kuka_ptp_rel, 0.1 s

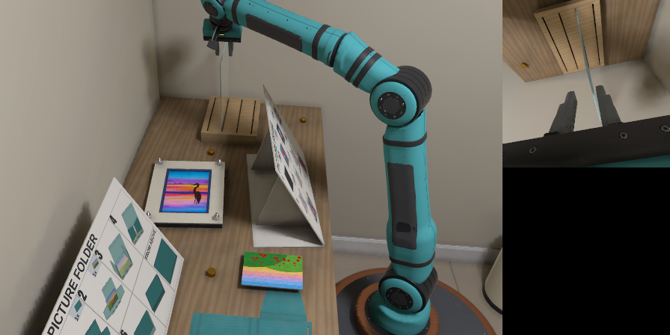R joints -15 11 73 -24 82 59, 807 113 319, 33 -32 -89, 69 73 -1, 30. Base. Camera -342 1015 1001, 59 -53 -61, -65 -76 4

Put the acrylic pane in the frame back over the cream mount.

PTP_REL {A1 0.29, A2 0.12, A3 0.76, A4 0.02, A5 -0.91, A6 0.09}
